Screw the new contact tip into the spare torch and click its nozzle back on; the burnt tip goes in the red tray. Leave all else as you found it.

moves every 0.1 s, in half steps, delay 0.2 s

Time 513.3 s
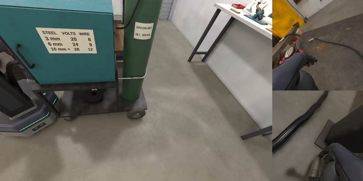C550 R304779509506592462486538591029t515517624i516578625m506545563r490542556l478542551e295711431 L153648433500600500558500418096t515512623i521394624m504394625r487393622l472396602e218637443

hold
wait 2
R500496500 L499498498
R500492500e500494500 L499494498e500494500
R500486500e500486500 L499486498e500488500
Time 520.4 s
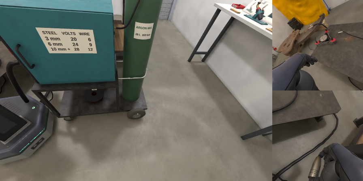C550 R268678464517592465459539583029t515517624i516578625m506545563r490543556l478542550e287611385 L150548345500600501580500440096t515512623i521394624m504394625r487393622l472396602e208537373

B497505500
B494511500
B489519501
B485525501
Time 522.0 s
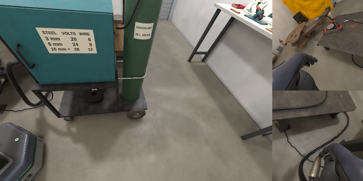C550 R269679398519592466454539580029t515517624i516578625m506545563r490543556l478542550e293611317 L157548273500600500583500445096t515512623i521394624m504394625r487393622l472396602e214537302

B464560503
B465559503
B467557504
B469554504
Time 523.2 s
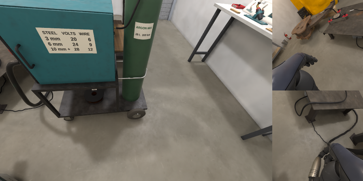C550 R276679316520592467452539579029t515517624i516578625m506545563r490543556l478542550e301611240 L168548187500600500585500447096t515512623i521394624m504394625r487393622l472396602e223537222

B495508500
hold
hold
hold
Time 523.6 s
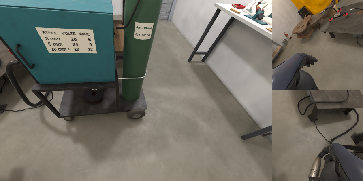C550 R277679308520592467452539579029t515517624i516578625m506545563r490543556l478542550e302611232 L169548179500600500585500447096t515512623i521394624m504394625r487393622l472396602e225537214

hold
hold
R501496497
R500492500e500492500 L501492497e500492500
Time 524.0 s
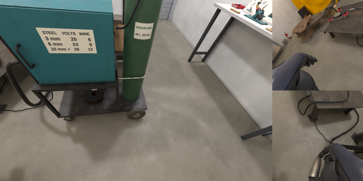C550 R277679308520592467452539578029t515517624i516578625m506545563r490543556l478542550e302611232 L169548179500600500585500447096t515512623i521394624m504394625r487393622l472396602e225537214

R500482500e498482501 L501482497e500482500
R500472500e498474501 L501472497e500474500
R501462497e500466500 L501464497e500466500
R501454497e500460500 L501456497e497460499
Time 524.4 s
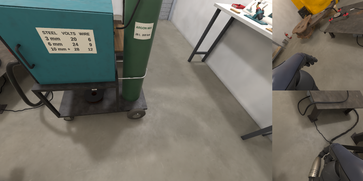C550 R277677308520592467452539578029t515517624i516578625m506545563r490543556l478542550e302609232 L169546179500600500585500447096t515512623i521394624m504394625r487393622l472396602e225535214

R502448499e500458500 L501450497e497454499
R500450500e500460500 L501452497e497454499
R499456498e498460501 L501456497e500458500
R501460497e498460501 L501460497e500460500
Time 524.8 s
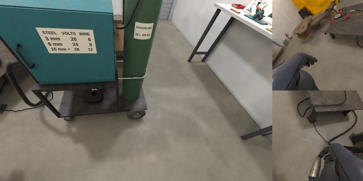C550 R277667308520592467452539579029t515517624i516578625m506545563r490543556l478542550e303601232 L169536179500600500585500447096t515512623i521394624m504394625r487393622l472396602e224527214

R502458499e498460501 L501460497e500460500
R500456500e500460500 L501458497e498460501
R499458498e498460501 L501460497e500460500
R501458497e500460500 L501460496e500460500
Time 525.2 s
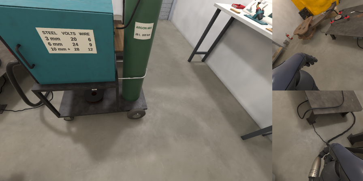C550 R277658308520592467452539579029t515517624i516578625m506545563r490543556l478542550e303592232 L169527179500600500585500447096t515512623i521394624m504394625r487393622l472396602e224517214

R502460499e500460500 L501460497e500462500
R499458498e498460501 L501458497e500460500
R499458498e498460501 L501460497e500460500
R502458499e498460501 L501460497e500460500
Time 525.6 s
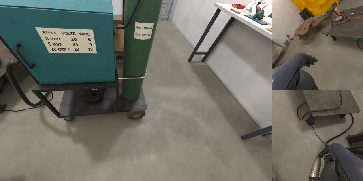C550 R277649308520592467452539579029t515517624i516578625m506545563r490543556l478542550e303583232 L169518179500600500585500447096t515512623i521394624m504394625r487393622l472396602e224508214

R502460499e498460501 L501462497e500462500
R501460497e498460501 L501460497e500462500
R499458498e500460500 L503460497e500460500
R499456498e500460500 L502458495e498458501
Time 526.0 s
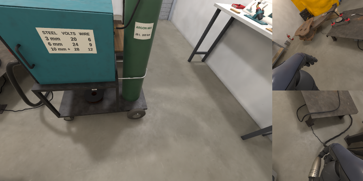C550 R277640308520592467452539579029t515517624i516578625m506545563r490543556l478542550e303574232 L169509179500600500585500447096t515512623i521394624m504394625r487393622l472396602e224499214

R501458497e498460501 L501460497e500460500
R502458499e498460501 L501458497e500460500
R502458499e498460501 L501458497e500460500
R499460498e498460501 L501460497e498460501
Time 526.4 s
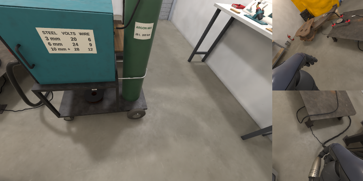C550 R277631308520592467452539579029t515517624i516578625m506545563r490543556l478542550e303565232 L169500179500600500585500447096t515512623i521394624m504394625r487393622l472396602e224491214

R499462498e500460500 L501464497e500462500
R501468497e498460501 L501470496e503466501
R501476497e498468501 L501478496e503474501
R501486497e498484501 L503488497
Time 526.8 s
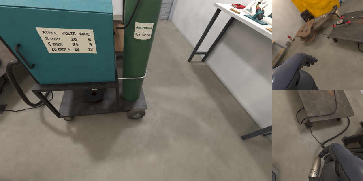C550 R277624308520592467452539579029t515517624i516578625m506545563r490543556l478542550e303556232 L169493179500600500585500447096t515512623i521394624m504394625r487393622l472396602e224482214

Re498496501
hold
R500496500
hold
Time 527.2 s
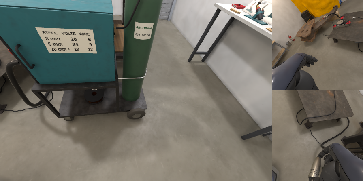C550 R277620308520592467452539578029t515517624i516578625m506545563r490543556l478542550e302552232 L169489179500600500585500447096t515512623i521394624m504394625r487393622l472396602e225478214

hold
B500500499
L501498497 B500499496
B500497492
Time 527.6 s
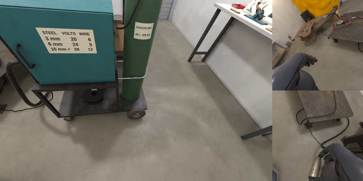C550 R277620308520592467452539578029t515517624i516578625m506545563r490543556l478542550e302552232 L169489179500600500585500447096t515512623i521394624m504394625r487393622l472396602e225478214

B500495487
B500494483
R502500499 B500493479
B499492474
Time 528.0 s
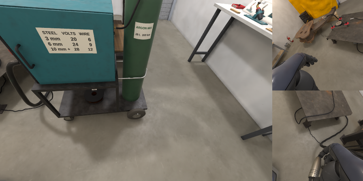C550 R281620310519592466454539580029t515517624i516578625m506545563r490543556l478542550e304552233 L170489184500600500583500445096t515512623i521394624m504394625r487393622l472396602e226478217

B499491470
B499489466
B499487462
B499486458
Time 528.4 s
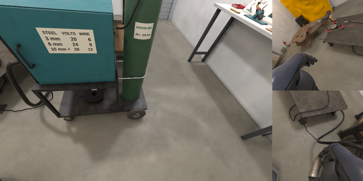C550 R291620313517592465460539583029t515517624i516578625m506545563r490543556l478542550e309552235 L171489195500600500579500439096t515512623i521394624m504394625r487393622l472396602e230478225

B499486454
B499484451
B499483447
B499482444
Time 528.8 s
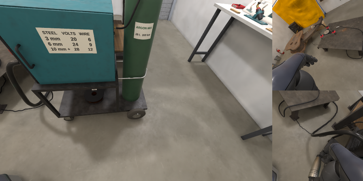C550 R313620317511592463473539588029t515517624i516578625m506545563r490543556l478542550e318552237 L177489219500600500570500428096t515512623i521394624m504394625r487393622l472396602e238478237

B498481440
B498479437
B498479434
B498478432
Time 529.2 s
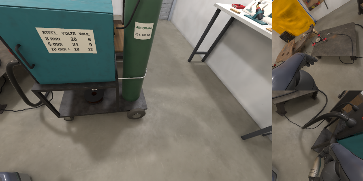C550 R340620318505592461489539591029t515517624i516578625m506545563r490543556l478542550e330552239 L189489245500600500556500417096t515512623i521394624m504394625r487393622l472396602e252478252

B498477429
B498476427
B498476424
B497475422
